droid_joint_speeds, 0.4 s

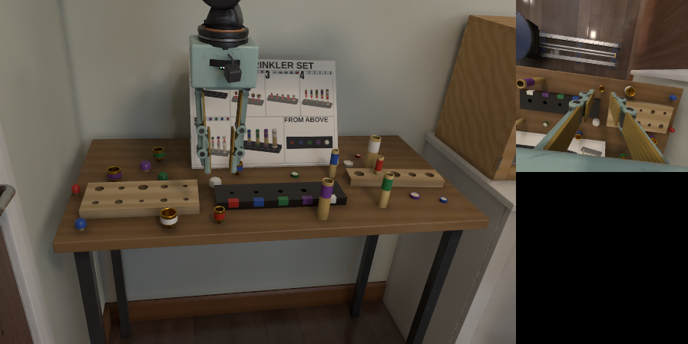R joints 16 53 67 0 60 74, 968 -266 962, 0 0 -100, 100 0 0, 39. Torso joints 115. Base. Camera 1047 510 1368, -18 -86 -48, -98 17 6

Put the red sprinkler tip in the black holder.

[0.00, 0.00, 0.00, 0.00, 0.00, 0.00, 0.78, -0.088, 0.000, 0.000, 0.000]
